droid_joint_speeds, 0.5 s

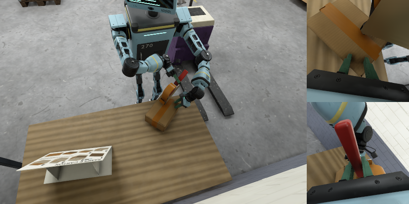R joints 101 3 -109 116 5 -94 50, 453 93 266, 92 27 -27, 37 -46 81, 22. L joints 86 19 -81 56 107 -73 -80, 554 56 120, -20 -54 -82, -94 34 0, 35. Torso joints 485. Base. Camera 1065 -351 1115, -49 21 -84, 30 95 5

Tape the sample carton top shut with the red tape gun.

[0.04, 0.16, 0.03, 0.15, -0.01, 0.09, 0.06, 1.00, -0.01, -0.01, 0.00, -0.02, 0.00, 0.00, -0.01, 0.67, 0.003, 0.000, 0.000, 0.000]
